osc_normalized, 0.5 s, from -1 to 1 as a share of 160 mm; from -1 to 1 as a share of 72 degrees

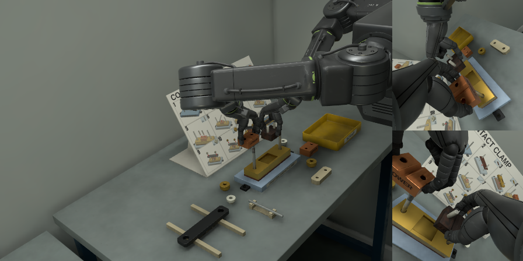R 457 -25 144, 4 0 -100, 100 -1 4, 34, tips 13 15 105, 20 62 105, 5 62 106, -8 34 48, -18 33 44. L 464 78 168, 0 4 -100, 1 100 4, 48, tips 12 -7 104, 20 -68 105, 5 -68 105, -9 -36 47, -18 -35 43. Base. Camera -260 971 832, 64 -60 -48, -72 -68 -11

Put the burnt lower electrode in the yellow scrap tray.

[-0.131, -0.660, 0.053, 0.000, 0.000, 0.000, 0.51, 0.000, 0.000, 0.000, 0.000, 0.000, 0.000, 0.000, 0.000, 0.000, 0.000, 0.000, 0.000, 0.000, 0.000, 0.000, -0.024, -0.401, -0.357, 0.000, 0.000, 0.000, 0.16, 0.000, 0.000, 0.000, 0.000, 0.000, 0.000, 0.000, 0.000, 0.000, 0.000, 0.000, 0.000, 0.000, 0.000, 0.000, 0.000, 0.000, 0.000]
